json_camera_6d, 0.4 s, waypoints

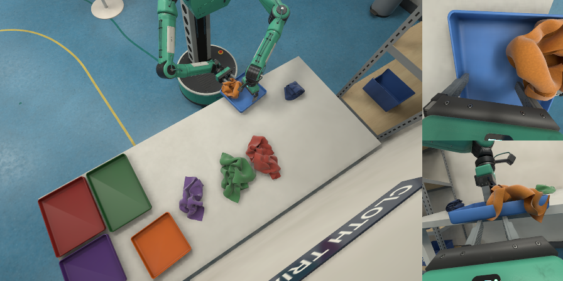R 148 -374 1470, 63 65 -42, -77 60 -22, 45. L 230 -289 1406, 1 36 93, -53 -79 31, 108. Base. Camera 2015, -1 -35 -94
{"right": {"position": [0.148, -0.374, 1.470], "rotation": [-0.111, -0.461, -0.880, -0.770, 0.600, -0.217], "gripper": 0.045}, "left": {"position": [0.230, -0.289, 1.406], "rotation": [-0.847, 0.501, -0.179, -0.532, -0.789, 0.307], "gripper": 0.108}, "base": [0.000, 0.000, 0.000]}

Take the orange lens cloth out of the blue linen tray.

{"right": {"position": [0.148, -0.374, 1.469], "rotation": [-0.112, -0.463, -0.879, -0.770, 0.600, -0.218], "gripper": 0.035}, "left": {"position": [0.232, -0.285, 1.417], "rotation": [-0.850, 0.496, -0.175, -0.525, -0.779, 0.342], "gripper": 0.108}, "base": [0.000, 0.000, 0.000]}
